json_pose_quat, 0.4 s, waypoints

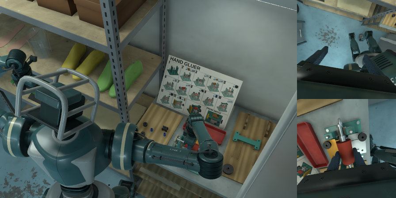R 250 -479 117, 0 0 -100, -93 36 0, 39. L 229 221 432, 0 0 -100, -34 -94 0, 110. Base. Camera -504 -402 1421, 61 10 -79, 14 -99 -2
{"right": {"position": [0.250, -0.479, 0.117], "rotation": [0.003, 0.567, -0.824, 0.000], "gripper": 0.039}, "left": {"position": [0.229, 0.221, 0.432], "rotation": [0.000, -0.985, 0.173, 0.001], "gripper": 0.110}, "base": [0.000, 0.000, 0.000]}

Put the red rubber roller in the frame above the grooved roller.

{"right": {"position": [0.252, -0.475, 0.116], "gripper": 0.030}}
